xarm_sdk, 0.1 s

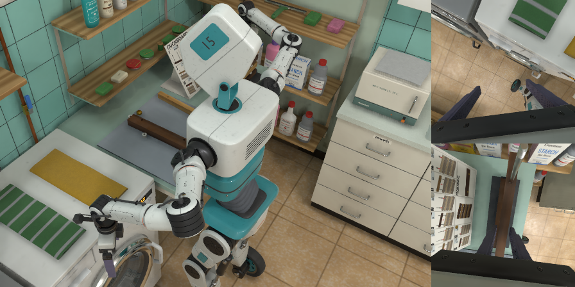R 391 -636 1023, 0 0 -100, -100 -6 0, 35. L 150 517 947, 0 0 -100, 64 -77 -1, 128. Base. Camera -519 990 2254, 38 -60 -71, -82 -57 5
right.set_servo_cartesian([391.2, -636.0, 1022.6, -180.0, -0.1, -86.5])
right.set_gripper_position(235)
left.set_servo_cartesian([149.6, 517.2, 947.0, -179.7, 0.1, 40.1])
left.set_gripper_position(850)
base.move(0.0, 0.0, 0.0)

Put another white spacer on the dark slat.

right.set_servo_cartesian([390.2, -636.1, 1044.6, -180.1, -0.1, -86.4])
left.set_servo_cartesian([149.5, 517.3, 946.9, -179.7, 0.1, 40.1])
base.move(-0.1, 0.0, 0.0)
